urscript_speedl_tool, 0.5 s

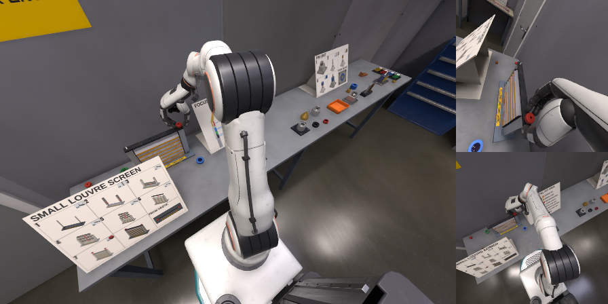R -236 542 600, 0 100 1, -100 0 -3, 34, tips 21 39 176, 34 94 178, 9 94 178, -14 57 93, -30 55 85. Base. Head -34 52. Camera 778, 0 79 62, 100 0 0

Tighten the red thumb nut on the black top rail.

speedl(in_tool([-0.004, 0.000, 0.001, 0.00, -0.01, -1.08]), a=5)
rq_move(190)
set_thumb([0.000, 0.000, 0.000])
set_index([0.000, 0.000, 0.000])
set_middle([0.000, 0.000, 0.000])
set_ring([0.000, 0.000, 0.000])
set_little([0.000, 0.000, 0.000])
set_base([0.000, 0.000, 0.000])
set_head([0.00, 0.00])
